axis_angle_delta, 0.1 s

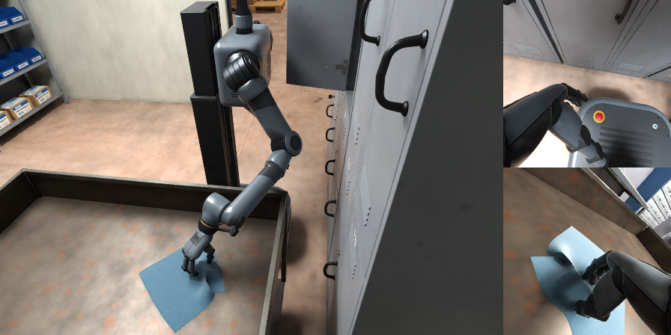R -4 -633 612, 0 0 -100, -62 -78 0, 41, tips 17 17 123, 26 75 124, 6 75 124, -13 40 67. L 153 178 442, -32 -65 -69, -65 -38 66, 96, tips 17 13 122, 29 -106 123, 6 -107 125, -18 -107 121. Camera 328 -1198 1501, -18 77 -62, 98 19 -6

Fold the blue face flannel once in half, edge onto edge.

right position: 0.5 0.5 -0.4; rotation: 0.89 -0.38 0.26 0.2; gripper: 6.2; thumb: 0.0 -1.3 0.0; index: 0.1 1.2 0.0; middle: 0.0 1.2 0.0; ring: 0.0 0.0 0.0
left position: 0.0 0.0 0.0
